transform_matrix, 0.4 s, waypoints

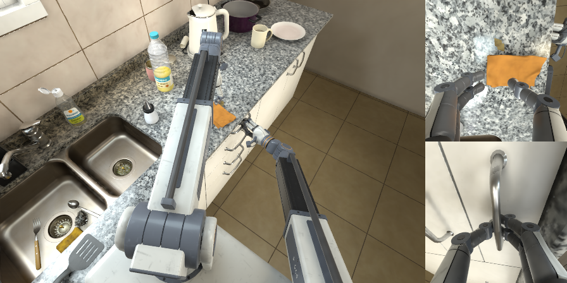R 651 339 801, 27 95 -17, 1 17 98, 0, tips 0 -3 144, 12 4 146, -12 3 146. L 560 452 973, 0 1 -100, -17 -98 -1, 38, tips 0 28 145, 12 -27 147, -12 -27 146. Camera 19 44 1634, 46 34 -82, 60 -80 0
right matrix: -0.964 0.014 0.265 0.651 0.264 0.172 0.949 0.339 -0.032 0.985 -0.170 0.801; gripper: 0.000; thumb: 0.000 -0.003 0.144; index: 0.012 0.004 0.146; middle: -0.012 0.003 0.146
left matrix: 0.985 -0.174 0.001 0.560 -0.174 -0.985 0.005 0.452 0.000 -0.005 -1.000 0.973; gripper: 0.038; thumb: 0.000 0.028 0.145; index: 0.012 -0.027 0.147; middle: -0.012 -0.027 0.146

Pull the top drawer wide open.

right matrix: -0.964 0.014 0.266 0.651 0.264 0.172 0.949 0.296 -0.032 0.985 -0.169 0.801; thumb: 0.000 0.003 0.141; index: 0.012 -0.001 0.143; middle: -0.012 -0.004 0.143
left matrix: 0.985 -0.174 0.001 0.559 -0.174 -0.985 0.005 0.453 0.000 -0.005 -1.000 0.973; gripper: 0.039
